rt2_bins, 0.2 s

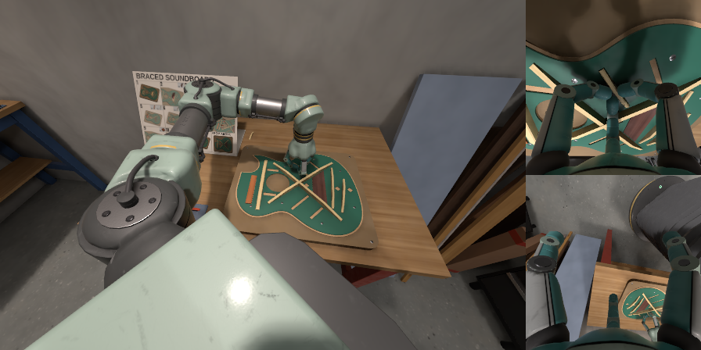R 332 -300 219, 0 0 -100, -35 94 0, 142, tips 0 -82 147, 71 41 147, -71 41 147. L 494 274 26, 5 -5 -100, 98 -17 6, 8, tips 0 15 134, 8 -6 133, -8 -6 131. Base. Head 45 50. Camera 80 54 526, 45 46 -77, 71 -71 0

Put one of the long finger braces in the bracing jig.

0 128 128 128 128 128 128 0 128 128 128 128 128 128 128 128 128 128 128 128 128 128 128 220 128 130 128 132 126 128 125 127 129 128 128 128 128 128
